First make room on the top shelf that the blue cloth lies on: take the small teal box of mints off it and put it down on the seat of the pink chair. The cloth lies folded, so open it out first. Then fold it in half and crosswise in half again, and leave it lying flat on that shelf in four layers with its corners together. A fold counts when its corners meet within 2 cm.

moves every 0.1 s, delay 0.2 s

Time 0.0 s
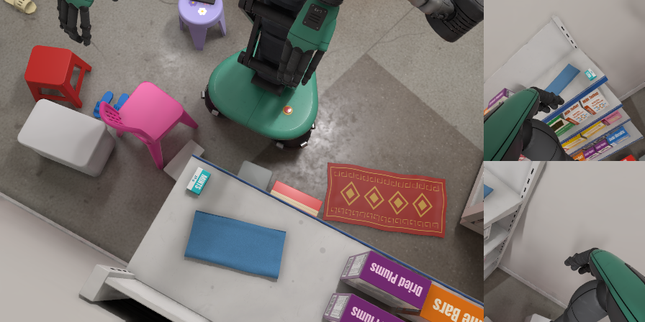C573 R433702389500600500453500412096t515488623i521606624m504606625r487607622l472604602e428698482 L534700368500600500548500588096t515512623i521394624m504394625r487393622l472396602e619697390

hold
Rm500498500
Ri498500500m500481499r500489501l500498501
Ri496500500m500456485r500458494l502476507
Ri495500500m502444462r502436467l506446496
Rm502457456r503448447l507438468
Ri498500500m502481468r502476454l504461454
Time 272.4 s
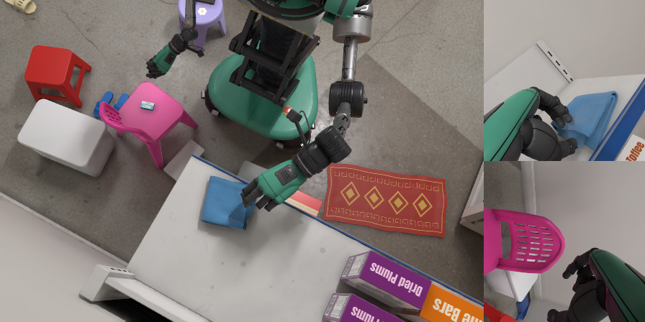C573 R421901466423561518477500403034t515513625i515580626m507543574r490540566l479539560e468816547 L513751305460588475575547546022t515472624i523435625m506434626r490460566l479461559e580780377

L504502501501501499500
L504501501501501499500
L504501501501501499500
L503501501
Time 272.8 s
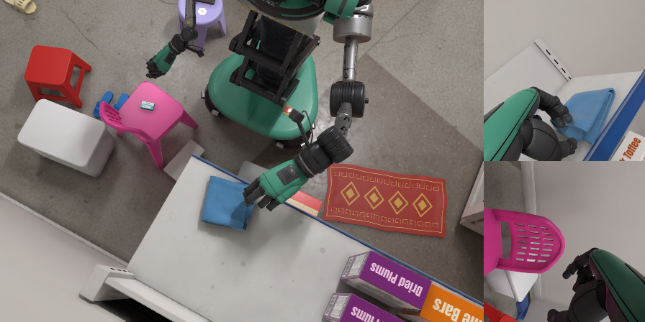C573 R421901466423561518477500403034t515513625i515580626m507543574r490540566l479539560e468816547 L515752305461589477576545546022t515472624i523435625m506434626r490460566l479461559e581780377

L502501501500500499500
hold
L500499500
hold
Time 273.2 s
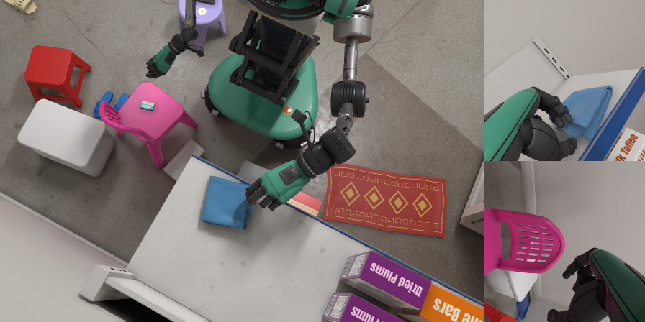C573 R421901466423561518477500403034t515513625i515580626m507543574r490540566l479539560e468816547 L516753306462590478577544546022t515472624i523435625m506434626r490460566l479461559e582780377

L500501499
L500504499
L499505499
L499505498
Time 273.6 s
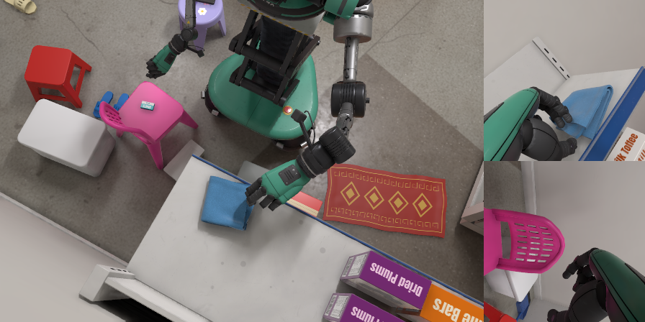C573 R421901466423561518477500403034t515513625i515580626m507543574r490540566l479539560e468816547 L516753305463590478578544546022t515472624i523435625m506434626r490460566l479461559e582780377

L499505499
L500505500
L500505500
L500505500
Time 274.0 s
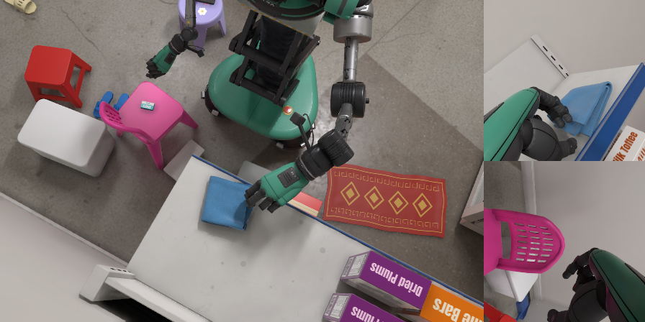C573 R421901466423561518477500403034t515513625i515580626m507543574r490540566l479539560e468816547 L516755305463590478578543546022t515472624i523435625m506434626r490460566l479461559e582781377

L500503500
L500500500
hold
hold
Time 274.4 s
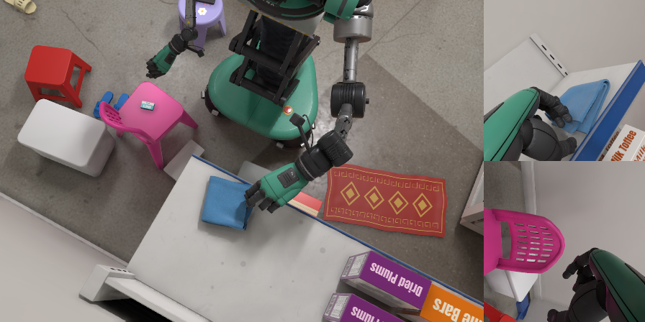C573 R421901466423561518477500403034t515513625i515580626m507543574r490540566l479539560e468816547 L516757305463590478578544546021t515471624i523434625m506434626r490460566l479461559e582782377

Lt500502500
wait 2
L500499500t500497500i500503500m500504500
L499498501t500496500i500504500m500506500
L498498501i500504500
L498498500t500496500i500505500m500506499
L498499500t500496500i500505500m500506500
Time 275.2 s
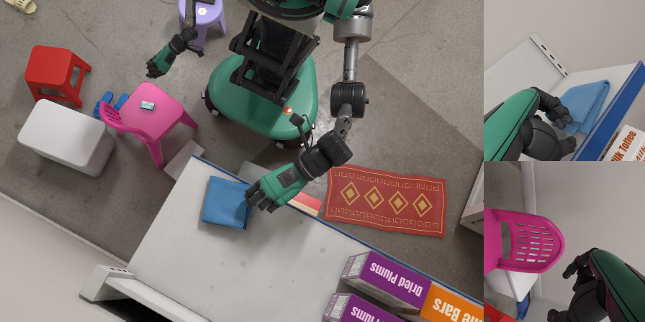C573 R421901466423561518477500403034t515513625i515580626m507543574r490540566l479539560e468816547 L515756305463590478577543546016t515469624i523437625m506439626r490460566l479461559e582782377

L498499500i500505500m500505500
L498499500t500496500i500505500m500505500
Lt500496500i500505500m500506500
L499499500t500496500i500505500
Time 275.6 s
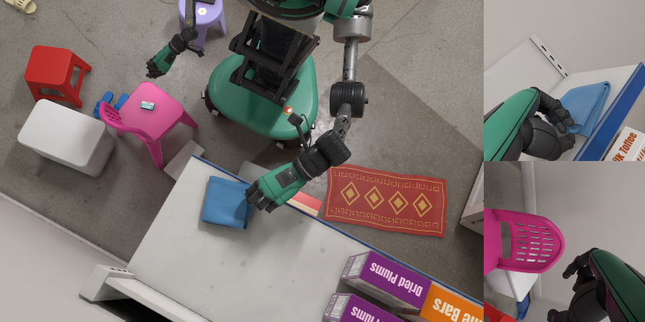C573 R421901466423561518477500403034t515513625i515580626m507543574r490540566l479539560e468816547 L514756305463590478577544546005t515464624i524443626m506446625r490460566l479461559e581781377

Lt500496500i500506500m500505500
Lt500495500i500506499m500505499
Li500507498
Lt500493499m500503499
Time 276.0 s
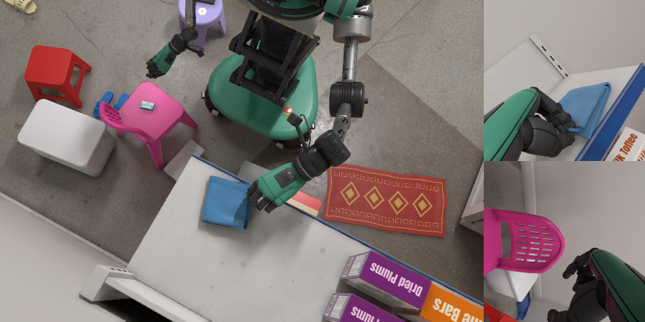C573 R421901466423561518477500403034t515513625i515580626m507543574r490540566l479539560e468816547 L514756305463590478577544546000t515462625i524447626m506450626r490460566l479461559e581781377

Lt500492499
Lt500493499
Lt501485494i497507497m499507496r500500499l500500499
Lt503472487i494513495m498513493r500500497l500500497
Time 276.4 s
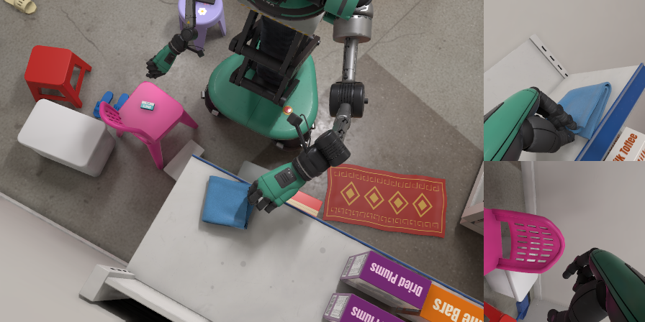C573 R421901466423561518477500403034t515513625i515580626m507543574r490540566l479539560e468816547 L514756305463590478577544546000t515460626i526450626m507452626r490460566l479461559e581781377

Lt505463480i493518492m497517489
Li494518491r500500497l501499497
Li496519491r500500497l501499498
Li495518491l501499498
Lr500500497l500500498
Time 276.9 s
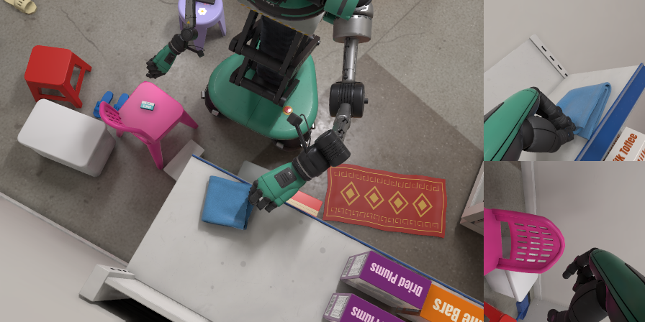C573 R421901466423561518477500403034t515513625i515580626m507543574r490540566l479539560e468816547 L514756305463590478577544546000t515458625i523450626m506455624r490460563l479461557e581781377

L500496501l500500498
L500492502r500499497l500500498
L500490502l500499498
L500491502r500499498l500499498
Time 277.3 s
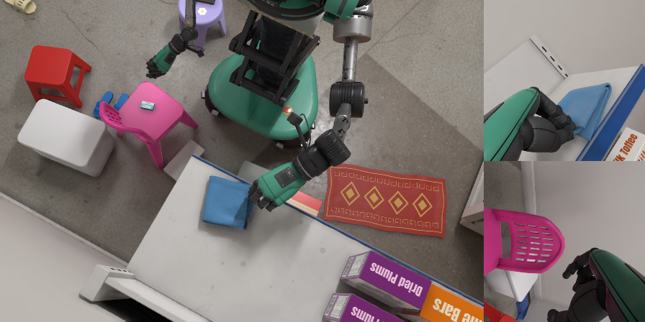C573 R421901466423561518477500403034t515513625i515580626m507543574r490540566l479539560e468816547 L514755305463590478577544546000t515458625i523450626m506456624r490460559l479460554e581781377

L500495502r500499498
L500498501l500499499
Lr499499499
Lr499499499
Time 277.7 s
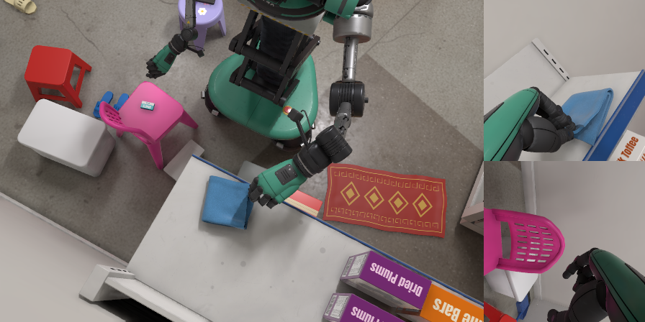C573 R421901466423561518477500403034t515513625i515580626m507543574r490540566l479539560e468816547 L514752306463590478578543546000t515458625i523450626m506456624r490458556l478458551e580779377

L500499500r499498499
L499496501
L497493502
L497491503
L497492503500498501500
L497495504500496501500
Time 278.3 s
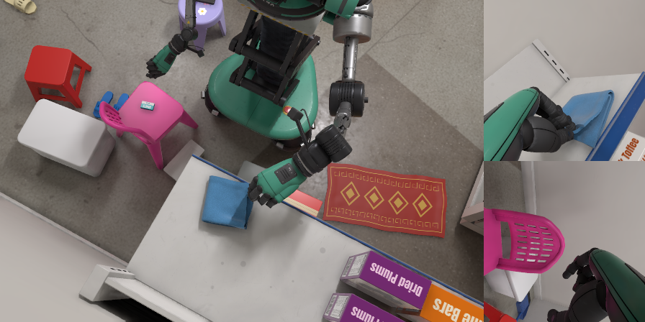C573 R421901466423561518477500403034t515513625i515580626m507543574r490540566l479539560e468816547 L514751306463590478578544546000t515458625i523450626m506456624r490457556l478458551e580778377

L497496505500494500500
L497497506500493500500
L497498506499493500500
hold
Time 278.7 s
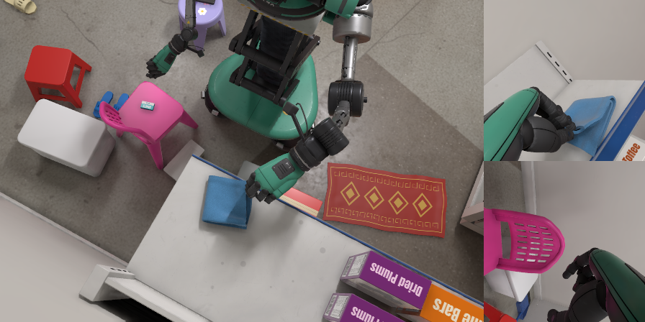C573 R421901466423561518477500403034t515513625i515580626m507543574r490540566l479539560e468816547 L512748308463590476575544550000t515458625i523450626m506456624r490457556l478458551e579778377

L500499501500498500500
hold
hold
L501503501
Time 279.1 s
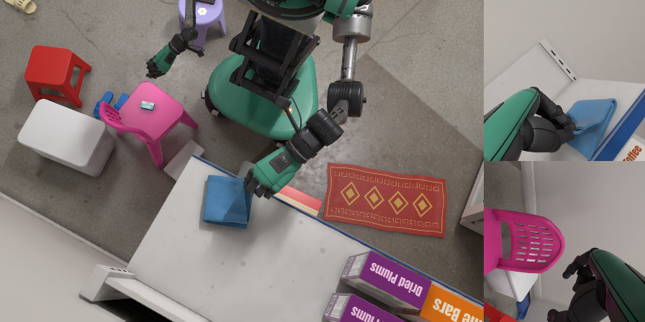C573 R421901466423561518477500403034t515513625i515580626m507543574r490540566l479539560e468816547 L511748309465590473571544555000t515458625i523450626m506456624r490457556l478458551e579779377

L501506501
L501508501
L501509501
L501509501
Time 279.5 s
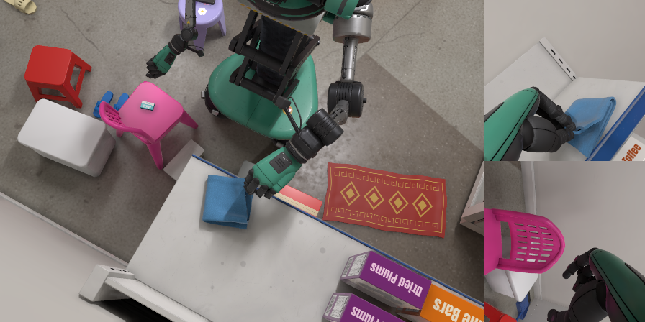C573 R421901466423561518477500403034t515513625i515580626m507543574r490540566l479539560e468816547 L512749309465590473571544555000t515458625i523450626m506456624r490457556l478458551e580780377

L501509501
L501508501
L501507501
L501504501
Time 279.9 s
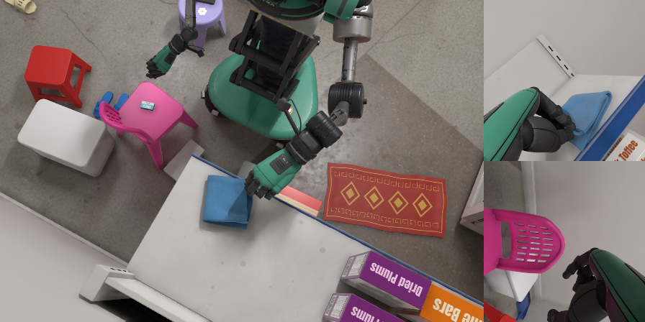C573 R421901466423561518477500403034t515513625i515580626m507543574r490540566l479539560e468816547 L512753309465590473571544555000t515458625i523450626m506456624r490457556l478458551e581784378

hold
hold
L500500500
Lt505466481m498513491
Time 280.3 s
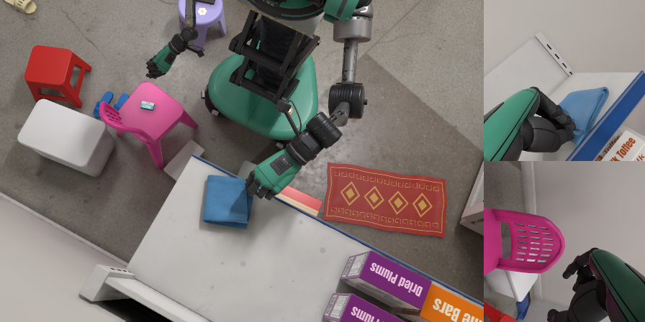C573 R421901466423561518477500403034t515513625i515580626m507543574r490540566l479539560e468816547 L513755310465590473571544555000t515458625i523450626m506456624r490457556l478458551e582785378

Lt503475488i497511495m499506495r500501502l500501501
L501499501t501496496i500498498m500492499r501503506l501501503
L502499502t500511500i500488500m500485502r500502509l501502507
L503498502t500513500i500485501m500484502r500502507l501502506
L503497502t500515501i500488500m500488502
L503496502t500507500m500493500r500500502l500501502
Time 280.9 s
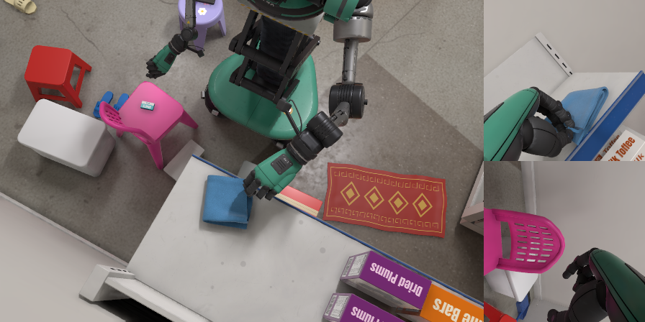C573 R421901466423561518477500403034t515513625i515580626m507543574r490540566l479539560e468816547 L513755310465590473571544555008t515464624i524440626m506443625r490459564l479460557e582785378

L502495502t500501500i500501499l500500502
L502494502m500499500
L502493502
L502493501
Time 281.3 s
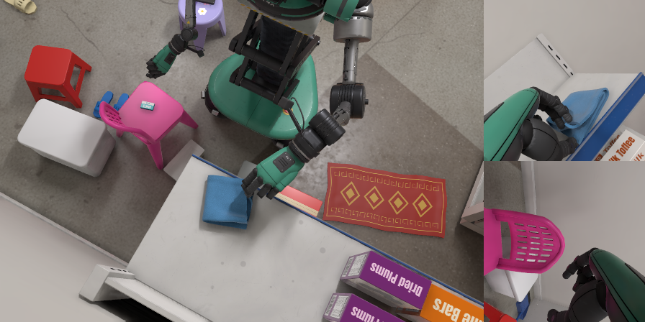C573 R421901466423561518477500403034t515513625i515580626m507543574r490540566l479539560e468816547 L514753311465590473571544555020t515471624i524435625m506437625r490460566l478461559e582785378

L502494501
L501495501
hold
hold
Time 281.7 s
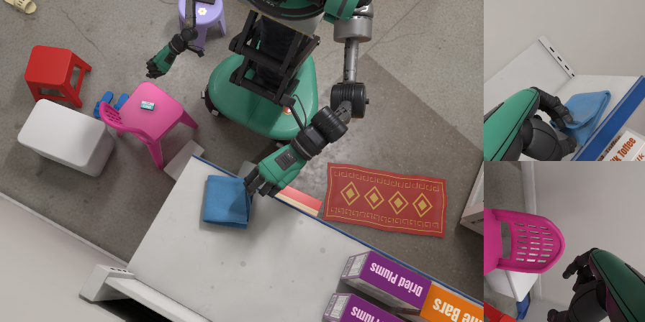C573 R421901466423561518477500403034t515513625i515580626m507543574r490540566l479539560e468816547 L515751311465590473571544555018t515470624i524436625m506437625r490459566l478461560e582783378

hold
L501505500
L501510500
L501513499
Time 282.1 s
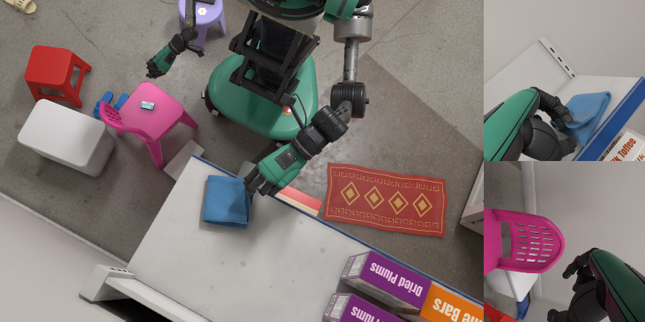C573 R421901466423561518477500403034t515513625i515580626m507543574r490540566l479539560e468816547 L515750312465590473571544555018t515470624i524436625m506437625r490459566l478461560e582783378

L501512499
L500508499
L500502500
hold
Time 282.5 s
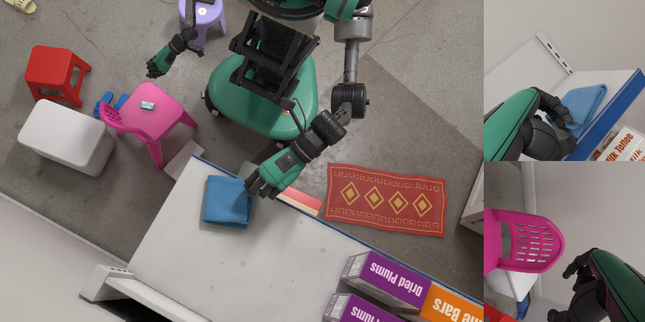C573 R421901466423561518477500403034t515513625i515580626m507543574r490540566l479539560e468816547 L515755311465590473571544555018t515470624i524436625m506437625r490459566l478461560e584787379

hold
Lm498492500
Lm498491500
Lm498491500
Lm499490500
Lm500490500
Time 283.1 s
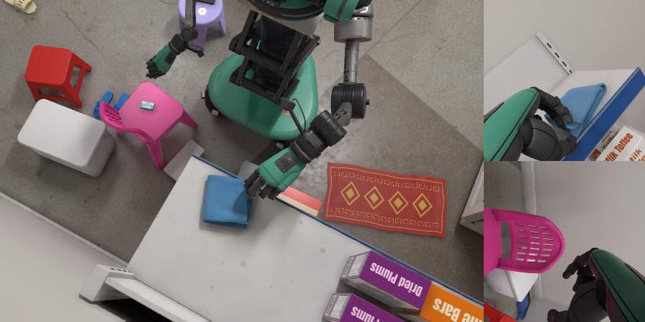C573 R421901466423561518477500403034t515513625i515580626m507543574r490540566l479539560e468816547 L515756311465590473571544555021t515470624i524436625m505431625r490459566l478461560e584787379

Lm500489500
hold
hold
Lm500499500
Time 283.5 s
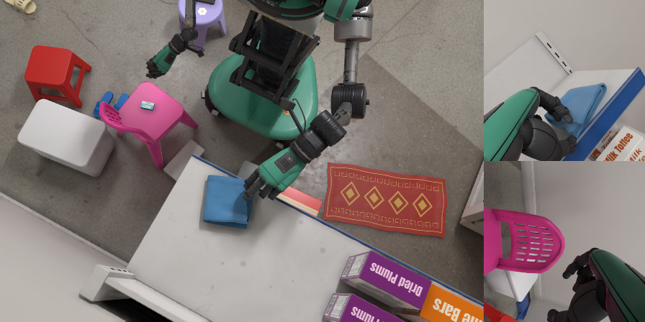C573 R421901466423561518477500403034t515513625i515580626m507543574r490540566l479539560e468816547 L515756311465590473571544555028t515470624i524436625m504418625r490459566l478461560e584787379

hold
hold
L499493501t500503500i500497500m502505500
L498486501m502511500
L496486502502498498500m502512500
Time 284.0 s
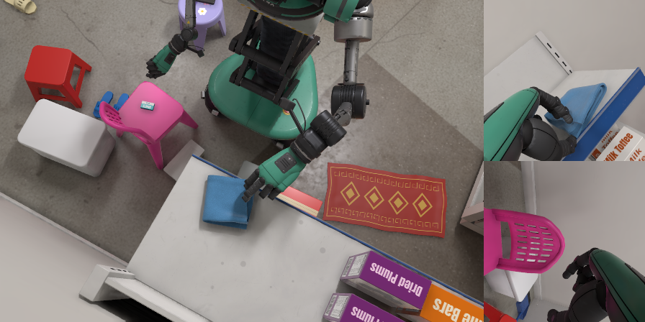C573 R421901466423561518477500403034t515513625i515580626m507543574r490540566l479539560e468816547 L515755311465590473571544555029t515470624i524436625m504416625r490459566l478461560e584787379

L493491503505496495500m501512500
L489494505507493492500t500497500i500501500m500499500
L487495506508492491500t501487497i499507499m500502499r500500498l501500498
L487496506507493492500t500501500i500500501m500504500r500501500l501500500
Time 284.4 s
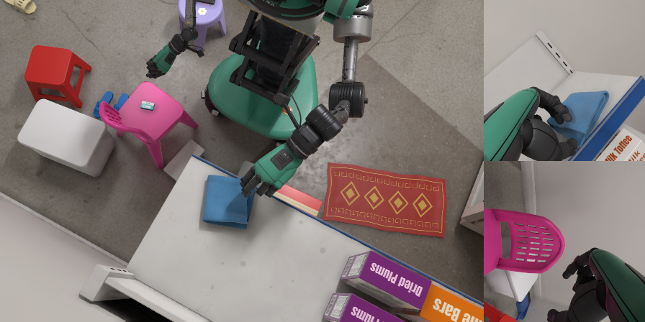C573 R421901466423561518477500403034t515513625i515580626m507543574r490540566l479539560e468816547 L513751312470593476571538560026t515473624i524434625m507429625r490459566l478461560e581781377

L491497505505495494500t500496499i500502500m500507499r500500499l500500499
L495498503503497497500t499507502i501496501m500504501r500500501l500500501
hold
Lt500505501i500498500
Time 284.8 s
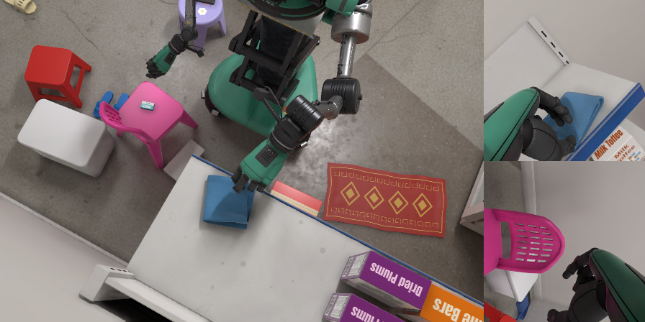C573 R421901466423561518477500403034t515513625i515580626m507543574r490540566l479539560e468816547 L509750315482597483568525569018t515468623i523436625m507433625r490460565l479461559e575773376

hold
hold
L502502501498502502500
L503504502495504504500
L505506502493505506500
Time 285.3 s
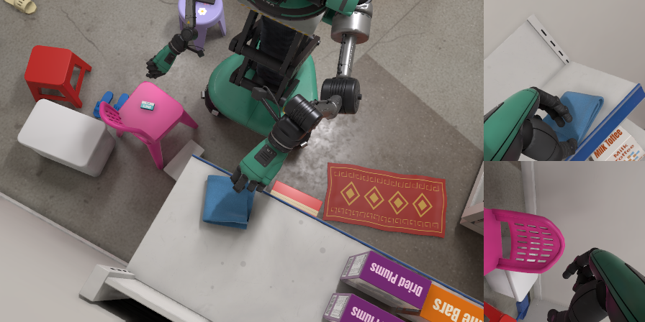C573 R421901466423561518477500403034t515513625i515580626m507543574r490540566l479539560e468816547 L509750315483597483568524569024t515473624i524434625m507433626r490460566l479461560e574772376

L505506502493506507500
L504505502494505506500
L503504501496504504500
L501506500498502502500
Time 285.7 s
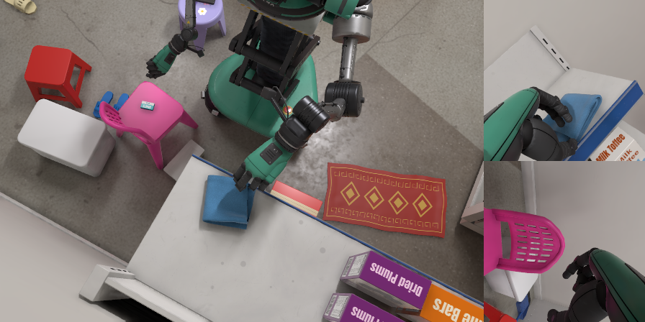C573 R421901466423561518477500403034t515513625i515580626m507543574r490540566l479539560e468816547 L510752315474593476570535562024t515473624i524434625m507433626r490460566l479461560e579780377

L500507500
L500508500
L500507499
hold
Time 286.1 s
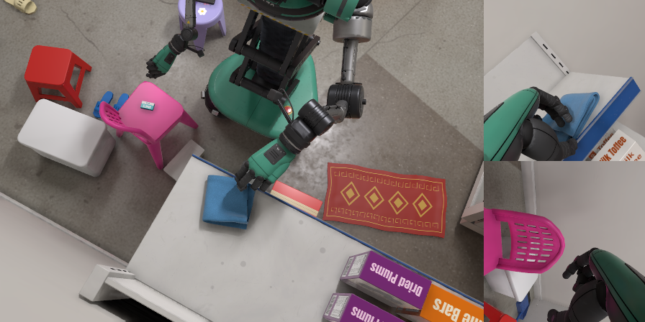C573 R421901466423561518477500403034t515513625i515580626m507543574r490540566l479539560e468816547 L510754315469591473571541558024t515473624i524434625m507433626r490460566l479461560e581785378

hold
hold
Lt500494500i500505500m500506500
hold
Lt500494500i500505500m500506499
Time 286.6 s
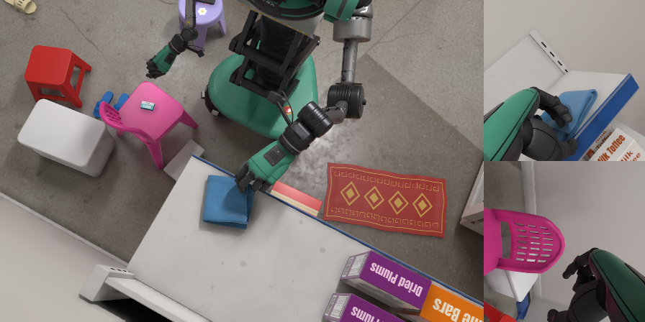C573 R421901466423561518477500403034t515513625i515580626m507543574r490540566l479539560e468816547 L510756315469591474571541558024t515473624i524434625m507433626r490460566l479461560e581786379

Lt500495500i500505500m500507499
Lt500495500i500505500
L500500500i500505500m500505500
Lt500495500i500506500m500505500
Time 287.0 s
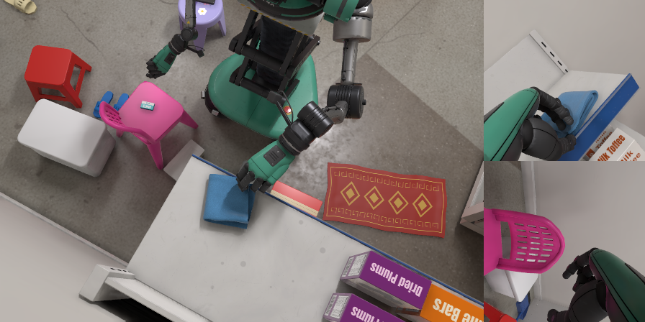C573 R421901466423561518477500403034t515513625i515580626m507543574r490540566l479539560e468816547 L510756315469591474571541558010t515466625i524440626m507441625r490460566l479461560e581786379

Lt500495500i500506500m500505500
Lt500495500i500507500m500506500
Lt500493499i500507498m500507499
Lt500492499i499507498m499508499
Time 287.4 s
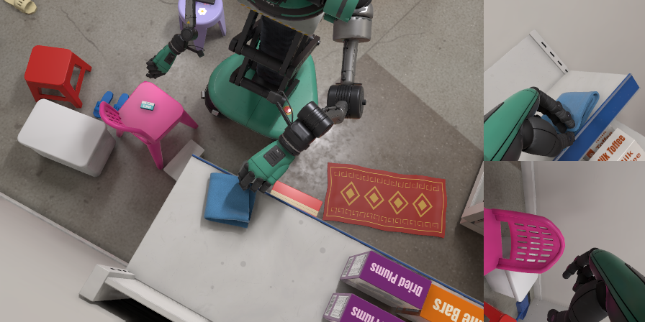C573 R421901466423561518477500403034t515513625i515580626m507543574r490540566l479539560e468816547 L510756315469591474570541558001t515462625i524445626m507445626r490460566l479461560e581786379

Lt500491497m499506497
Lt502477491i496511496m498512493r500500498l500500498
Lt504464483i494517493m498518489r500500497
L500500500t505461479i494519491m497520487l501500497
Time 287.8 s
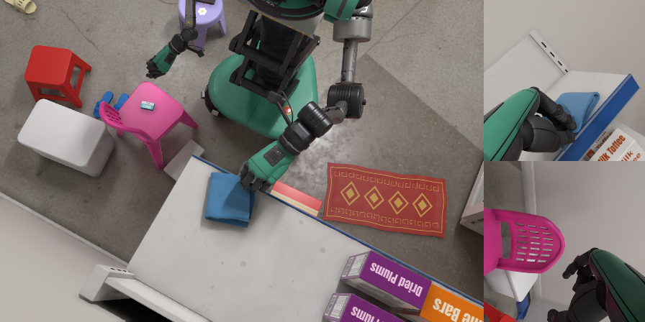C573 R421901466423561518477500403034t515513625i515580626m507543574r490540566l479539560e468816547 L510756315469591473570541558000t515462626i525449626m507447627r490460566l479461560e581786379

L499499499m498520488r500500497
Lt506463480r500500497l501499498
L499499499l501500498
L499499499r500500497l500500498
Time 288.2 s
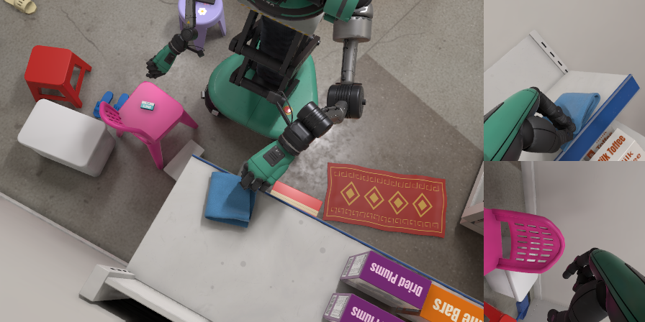C573 R421901466423561518477500403034t515513625i515580626m507543574r490540566l479539560e468816547 L510756315469591474571541558000t514458625i523451625m507449626r490460562l479461556e581786379

Ll500500498
Lr500499497l500500498
Ll500499498
Lr500499498l500499498
Lr500499498
Ll500499499
